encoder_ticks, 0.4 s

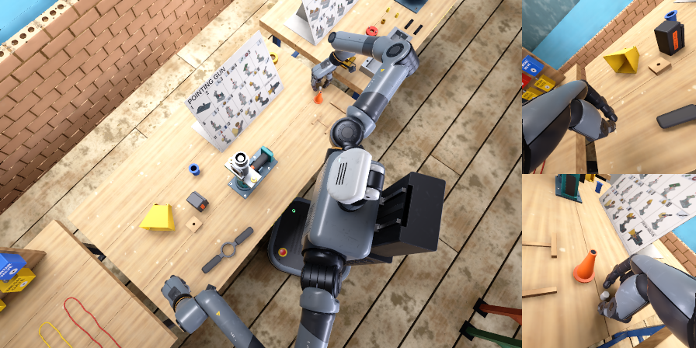R joints 85 131 -133 91 158 -54 -91, 202 -604 16, -11 14 -98, 89 45 -3, 13, tips 17 25 123, 25 67 124, 6 44 75, -13 40 67. L joints -23 82 15 128 74 -52 12, 477 371 124, -1 1 -100, -94 34 1, 0, tips 15 -40 122, 24 -51 124, 6 -44 69, -13 -41 61. Torso joints 554. Base. Camera 229 252 1302, 8 -28 -96, -96 -28 0
3013,3543,535,3078,3847,1430,1011,13,17,25,123,25,67,124,6,44,75,-13,40,67,1790,2984,2217,3508,2888,1452,2183,0,15,-40,122,24,-51,124,6,-44,69,-13,-41,61,554,0,0,2048

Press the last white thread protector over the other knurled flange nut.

3014,3543,535,3077,3847,1431,1010,7,17,30,123,25,64,124,6,44,74,-13,40,67,1790,2984,2217,3508,2888,1452,2184,0,16,-43,122,24,-49,124,6,-44,69,-13,-41,61,554,0,0,2048
